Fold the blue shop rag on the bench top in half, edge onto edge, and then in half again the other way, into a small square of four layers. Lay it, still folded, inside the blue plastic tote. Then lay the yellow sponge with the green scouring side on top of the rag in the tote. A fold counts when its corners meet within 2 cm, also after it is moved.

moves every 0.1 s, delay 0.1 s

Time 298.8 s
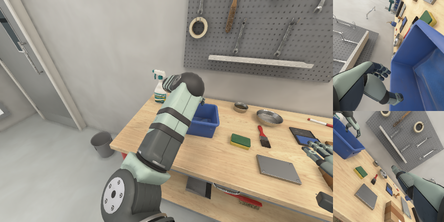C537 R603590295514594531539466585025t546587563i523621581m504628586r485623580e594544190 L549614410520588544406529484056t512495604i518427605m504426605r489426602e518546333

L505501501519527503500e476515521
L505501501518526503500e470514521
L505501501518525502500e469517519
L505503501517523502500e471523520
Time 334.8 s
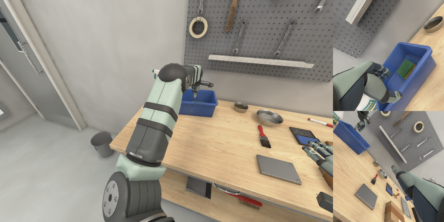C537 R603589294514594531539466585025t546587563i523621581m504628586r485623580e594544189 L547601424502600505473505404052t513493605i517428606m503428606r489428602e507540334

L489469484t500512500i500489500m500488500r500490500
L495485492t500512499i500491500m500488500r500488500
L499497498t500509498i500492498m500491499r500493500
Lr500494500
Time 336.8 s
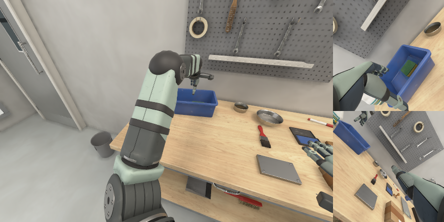C537 R603589294514594531539466585025t546587563i523621581m504628586r485623580e594544190 L544590419501600505473505404081t513511603i517414605m503410606r489410602e503531328

hold
hold
hold
hold
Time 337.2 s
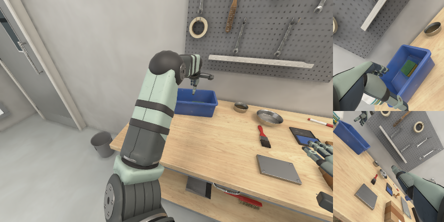C537 R603589294514594531539466585025t546587563i523621581m504628586r485623580e594544190 L544590419501600505473505404081t513511603i517414605m503410606r489410602e503531328

done
